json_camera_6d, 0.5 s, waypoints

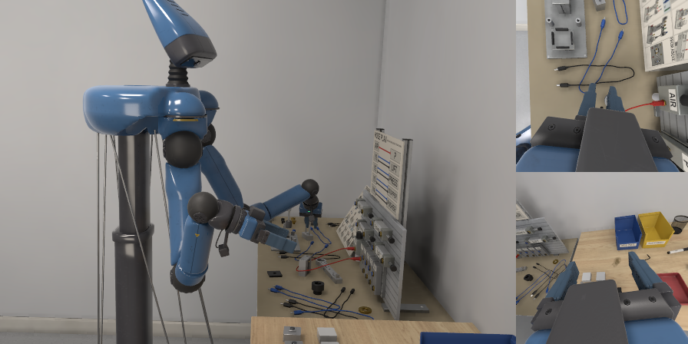R 70 169 1285, 91 38 18, 13 17 -98, 94. L 238 232 2298, 10 74 66, 97 7 -22, 24. Base. Camera 785, 3 -98 -17
{"right": {"position": [0.070, 0.169, 1.285], "rotation": [0.399, -0.911, -0.106, 0.127, 0.169, -0.977], "gripper": 0.094}, "left": {"position": [0.238, 0.232, 2.298], "rotation": [0.204, -0.666, 0.717, 0.974, 0.066, -0.216], "gripper": 0.024}, "base": [0.000, 0.000, 0.000]}

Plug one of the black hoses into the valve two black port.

{"right": {"position": [0.070, 0.169, 1.285], "rotation": [0.399, -0.911, -0.105, 0.127, 0.169, -0.977], "gripper": 0.094}, "left": {"position": [0.202, 0.266, 2.317], "rotation": [-0.291, -0.653, 0.700, 0.932, -0.027, 0.363], "gripper": 0.024}, "base": [0.000, 0.000, 0.000]}
